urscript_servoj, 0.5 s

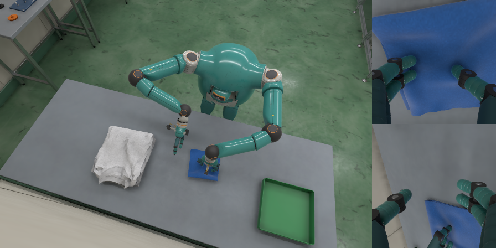R joints 109 72 -92 131 -134 72 96, 528 -173 97, 64 0 -77, -77 0 -64, 64, tips 0 -41 145, 12 40 147, -12 40 147. L joints 109 35 -86 76 -86 78 -30, 553 23 20, 0 0 -100, -7 -100 0, 50, tips 0 34 145, 12 -33 147, -12 -33 147. Torso joints 413. Base. Camera 936 -6 1218, -45 -13 -88, -29 96 1
servoj([1.9064, 1.2566, -1.6056, 2.2929, -2.3377, 1.2529, 1.6814]) # right
rq_move(125) # right
set_thumb([0.000, -0.041, 0.145]) # right
set_index([0.012, 0.040, 0.147]) # right
set_middle([-0.012, 0.040, 0.147]) # right
servoj([1.9047, 0.6084, -1.5091, 1.3217, -1.5026, 1.3588, -0.5248]) # left
rq_move(154) # left
set_thumb([0.000, 0.034, 0.145]) # left
set_index([0.012, -0.033, 0.147]) # left
set_middle([-0.012, -0.033, 0.147]) # left
set_torso([0.413])
set_base([0.000, 0.000, 0.0000])

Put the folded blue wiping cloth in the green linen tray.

servoj([1.9071, 1.2566, -1.6053, 2.2936, -2.3374, 1.2539, 1.6814]) # right
servoj([1.9033, 0.6096, -1.5100, 1.3255, -1.5037, 1.3568, -0.5222]) # left
rq_move(153) # left
set_middle([-0.012, -0.035, 0.147]) # left
set_base([-0.018, 0.000, 0.0000])
